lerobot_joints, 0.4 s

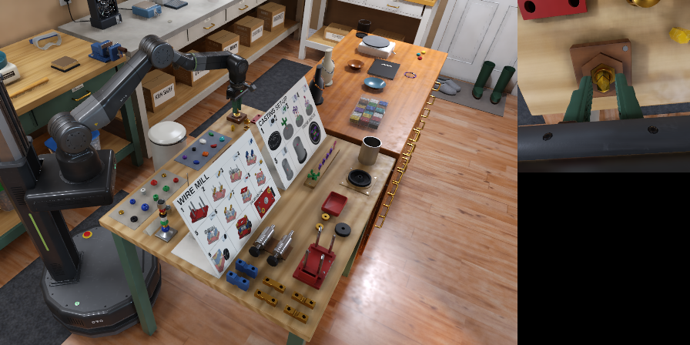R joints -29 68 35 0 77 -108, 729 291 57, 0 0 -100, -68 -74 0, 25. Torso joints 478. Base. Camera 468 -1245 1064, 18 72 -67, 98 -20 5
{"j1.pos": -29.4, "j2.pos": 67.6, "j3.pos": 34.8, "j4.pos": -0.4, "j5.pos": 77.1, "j6.pos": -108.0, "grip.pos": 22, "t1.pos": 477.9, "forward.pos": 0.0, "left.pos": 0.0, "turn_left.pos": 0.0}

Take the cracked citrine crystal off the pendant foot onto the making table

{"j1.pos": -29.4, "j2.pos": 67.8, "j3.pos": 35.0, "j4.pos": -0.3, "j5.pos": 76.8, "j6.pos": -108.1, "grip.pos": 0, "t1.pos": 477.9, "forward.pos": 0.0, "left.pos": 0.0, "turn_left.pos": 0.0}
